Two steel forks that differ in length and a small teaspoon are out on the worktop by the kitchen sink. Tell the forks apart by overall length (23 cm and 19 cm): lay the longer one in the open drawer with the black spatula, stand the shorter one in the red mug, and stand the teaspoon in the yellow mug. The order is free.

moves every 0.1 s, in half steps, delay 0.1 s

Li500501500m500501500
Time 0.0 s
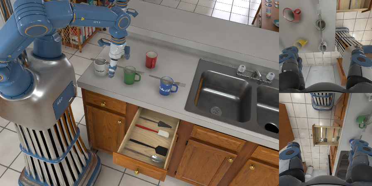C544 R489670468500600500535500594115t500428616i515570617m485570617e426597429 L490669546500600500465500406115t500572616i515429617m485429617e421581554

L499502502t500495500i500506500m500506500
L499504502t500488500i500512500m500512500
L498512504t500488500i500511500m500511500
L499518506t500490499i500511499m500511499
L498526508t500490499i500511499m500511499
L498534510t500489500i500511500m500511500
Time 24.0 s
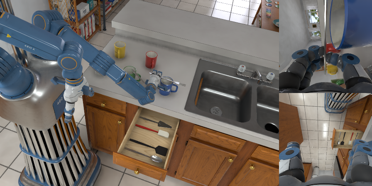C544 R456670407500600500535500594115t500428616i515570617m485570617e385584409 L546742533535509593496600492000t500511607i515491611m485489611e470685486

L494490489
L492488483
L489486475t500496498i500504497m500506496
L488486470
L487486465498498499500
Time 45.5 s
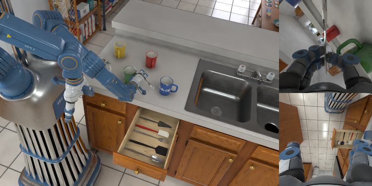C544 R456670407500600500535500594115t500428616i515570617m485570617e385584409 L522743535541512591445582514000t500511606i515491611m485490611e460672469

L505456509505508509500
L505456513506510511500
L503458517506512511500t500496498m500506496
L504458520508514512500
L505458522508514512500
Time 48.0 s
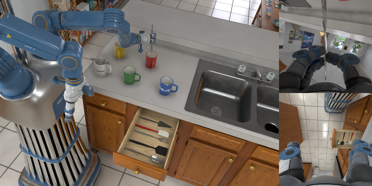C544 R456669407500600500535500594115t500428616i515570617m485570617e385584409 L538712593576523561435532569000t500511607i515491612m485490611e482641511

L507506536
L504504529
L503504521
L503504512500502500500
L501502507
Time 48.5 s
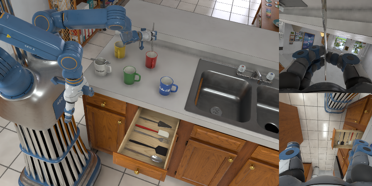C544 R456669407500600500535500594115t500428616i515570617m485570617e385584409 L540714602577524560436531570000t500511607i515491612m485490611e484644520

L501500503
hold
hold
L498504499
L499508497
L500518496e502516492
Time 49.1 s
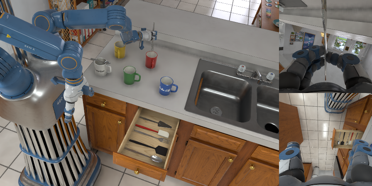C544 R456669407500600500535500594115t500428616i515570617m485570617e385584409 L540715603577524559436531570000t500511607i515491612m485490611e484644521

L501526494e503528493
L499532493e503532493
L498538490i500507495
L498540490
L499538493
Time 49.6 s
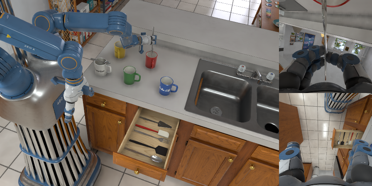C544 R456670407500600500535500594115t500428616i515570617m485570617e385584409 L540723601577524559436531570000t500511607i515491611m485490611e485652520

L499540493
L500540491
L498540490e499536493
L501538489
L500534491499500502500
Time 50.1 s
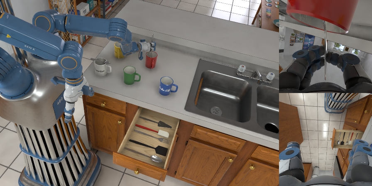C544 R456670407500600500535500594115t500428616i515570617m485570617e385584409 L540734599577524559436531570000t500511607i515491611m485490611e485661520

L499528493
L498520495
L499512497
L500506500
hold
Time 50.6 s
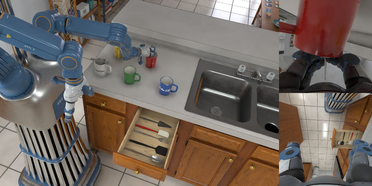C544 R456669407500600500535500594115t500428616i515570617m485570617e385585409 L540741597577524559436531570000t500511607i515491611m485490611e485666520

hold
Lt500498499i500505496m500505497
Lt500499500i500502499m500502499
Lt500501500i500499499m500499499
L498498499t500501500i500497499m500497499
Lt500502500i500496500m500497499
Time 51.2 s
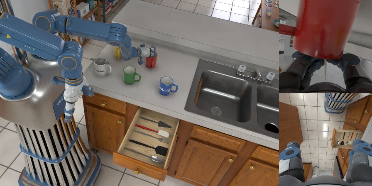C544 R456670407500600500535500594115t500428616i515570617m485570617e385585409 L540741597577525559436531570000t500512607i515490612m485489611e485666520

L500498500t500503500i500496499m500497499
Lt500507500i500494498m500494498
Lt500509500i500491498m500492499
Lt500508500
hold
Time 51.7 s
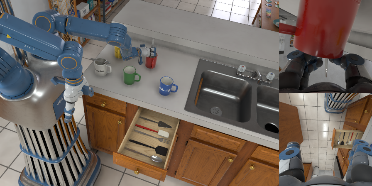C544 R456669407500600500535500594115t500428616i515570617m485570617e385585409 L540741597577525559436531570014t500519607i515483609m485482609e485666520

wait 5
L500498500
hold
hold
L499498502
hold
hold
hold
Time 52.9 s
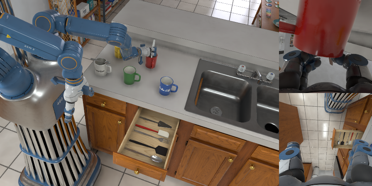C544 R456669407500600500535500594115t500428616i515570617m485570617e385585409 L541741597577525559436531570022t500523607i515479609m485479610e485666520

L496496498
L495492496
L491486491499498502500
L485478491500496504500
L479472488499494506500e498466475
L475468488498490510500e495456469
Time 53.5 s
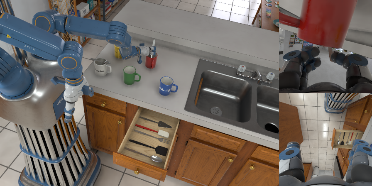C544 R456669407500600500535500594115t500428616i515570617m485570617e385585409 L539738596576526560434530569022t500523607i515479609m485479610e485662518

L469466490497488516500
L465466490495486520500
L462468491492486523500
L461470493488486525500
L462474496486488526500
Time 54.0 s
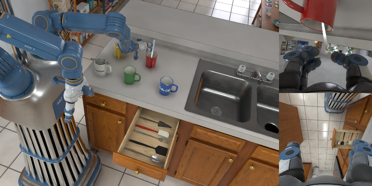C544 R456670407500600500535500594115t500428616i515570617m485570617e385584409 L530729593563540566423522560022t500523607i515479609m485479610e483646511

L462478496482490525500e481416526
L460480497480492524500e477414544
L459482498480494524500e474418552
L459484498478494523500e470424559
L459486498476496522500
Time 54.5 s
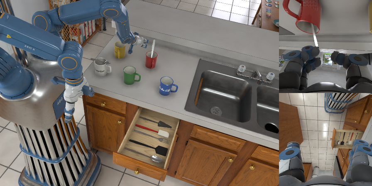C544 R456669407500600500535500594115t500428616i515570617m485570617e385584409 L519723591545563563415511551022t500523607i515479609m485479610e477623519

L457486498476500519500
L454486499476502519500
L453488500476504519500e457448568
L455490501476506519500e456456570
L455492501475508517500
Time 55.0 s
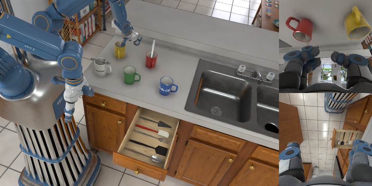C544 R456670407500600500535500594115t500428616i515570617m485570617e385584409 L507719591531583546413505549022t500523607i515479609m485479610e467607535

L455496501475508517500
L453496500475510517500
L453498500475512515500
L453500500477514516500e471490539
L455500501477516516500e479496530
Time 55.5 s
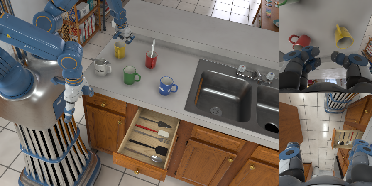C544 R456670407500600500535500594115t500428616i515570617m485570617e385584409 L495718591520595523417504556022t500523607i515479609m485479610e456599552

L456500499476516513500e482498529
L456502499476516513500e487502527
L456504499476518513500e494508522
L457506498475518511500e500510520
L457508498476518509500e505514518
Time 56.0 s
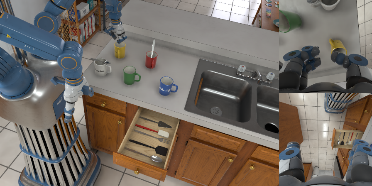C544 R456670407500600500535500594115t500428616i515570617m485570617e385584409 L482719591508600499426507567022t500523607i515479609m485479610e452599559

L459508498476518509500e509518518
L461510498474520508500
L462510496474520508500
L463512494474520508500
L465512495473520505500
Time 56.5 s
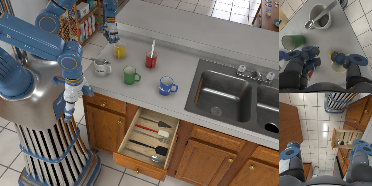C544 R456669407500600500535500594115t500428616i515570617m485570617e385584409 L471721590498597475439519577022t500523607i515479609m485479610e453604565

L465512495471518504500
L465514495472518503500
L468516494473518501500
L469516495471518500500
L472516494470518499500
